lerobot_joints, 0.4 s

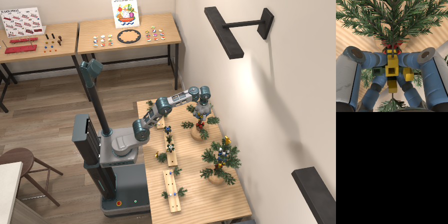R joints -14 5 33 52 12 94 -6, 677 97 244, 1 2 -100, 100 5 1, 26, tips 0 -23 156, 22 0 157, 0 22 157, -23 0 156. Torso joints 595. Base. Camera 303 -984 1665, 7 63 -77, 99 -12 -1
{"j1.pos": -13.8, "j2.pos": 5.1, "j3.pos": 33.2, "j4.pos": 52.0, "j5.pos": 12.0, "j6.pos": 93.9, "j7.pos": -6.0, "grip.pos": 16, "thumb_x.pos": 0.0, "thumb_y.pos": -22.8, "thumb_z.pos": 156.1, "index_x.pos": 21.6, "index_y.pos": 0.0, "index_z.pos": 157.0, "middle_x.pos": 0.0, "middle_y.pos": 21.9, "middle_z.pos": 156.9, "ring_x.pos": -23.1, "ring_y.pos": 0.0, "ring_z.pos": 156.4, "t1.pos": 595.3, "forward.pos": 0.0, "left.pos": 0.0, "turn_left.pos": 0.0}

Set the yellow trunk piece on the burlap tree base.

{"j1.pos": -14.2, "j2.pos": 4.9, "j3.pos": 33.0, "j4.pos": 53.3, "j5.pos": 17.1, "j6.pos": 92.5, "j7.pos": -10.5, "grip.pos": 7, "thumb_x.pos": 0.0, "thumb_y.pos": -17.8, "thumb_z.pos": 154.2, "index_x.pos": 10.6, "index_y.pos": 1.0, "index_z.pos": 152.0, "middle_x.pos": 2.0, "middle_y.pos": 8.9, "middle_z.pos": 150.9, "ring_x.pos": -15.0, "ring_y.pos": 1.0, "ring_z.pos": 153.2, "t1.pos": 595.3, "forward.pos": 0.0, "left.pos": 0.0, "turn_left.pos": 0.0}
